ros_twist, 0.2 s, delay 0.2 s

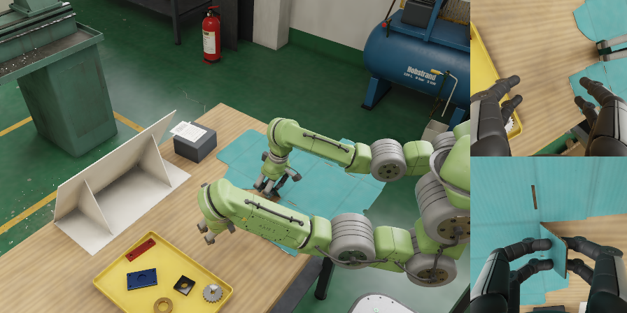R 566 82 36, 10 -1 -99, 4 100 0, 6, tips 18 -3 123, 18 19 128, -18 21 128, -18 0 127. L 536 343 129, 25 -37 -89, -37 -89 26, 95, tips 18 57 147, 18 -54 147, -18 -54 147, -18 54 147. Base. Camera 74 871 1018, 47 -57 -67, -77 -63 0

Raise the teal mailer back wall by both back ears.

right_twist: {linear: {x: -0.007, y: -0.182, z: 0.148}, angular: {x: 0.40, y: -0.06, z: -1.66}}
right_gripper: {position: 0.048}
right_thumb: {thumb_x: 0.000, thumb_y: -0.024, thumb_z: 0.010}
right_index: {index_x: 0.000, index_y: 0.011, index_z: 0.015}
right_middle: {middle_x: 0.000, middle_y: -0.001, middle_z: 0.015}
right_ring: {ring_x: 0.000, ring_y: -0.016, ring_z: 0.007}
left_twist: {linear: {x: 0.000, y: 0.002, z: -0.001}, angular: {x: 0.00, y: 0.00, z: 0.00}}
left_gripper: {position: 0.064}
left_thumb: {thumb_x: 0.000, thumb_y: -0.032, thumb_z: -0.001}
left_index: {index_x: 0.000, index_y: 0.047, index_z: -0.058}
left_middle: {middle_x: 0.000, middle_y: 0.043, middle_z: -0.059}
left_ring: {ring_x: 0.000, ring_y: -0.047, ring_z: -0.058}
cmd_vel: {linear: {x: 0.000, y: 0.000}, angular: {z: 0.00}}
